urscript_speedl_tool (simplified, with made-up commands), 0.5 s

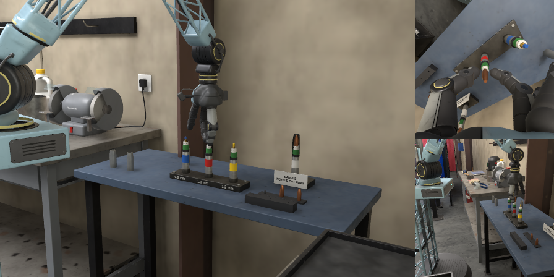R 1 291 1417, 0 100 1, -27 -1 96, 20, tips 0 -23 176, 30 125 157, 0 21 178, -30 123 159. Camera 449, 0 20 98, 100 0 0

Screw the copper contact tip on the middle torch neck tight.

speedl(in_tool([-0.038, -0.028, 0.001, 0.01, 0.00, 0.00]), a=5)
rq_move(220)
set_thumb([0.000, 0.000, 0.000])
set_index([0.000, 0.000, 0.000])
set_middle([0.000, 0.000, 0.000])
set_ring([0.000, 0.002, -0.002])
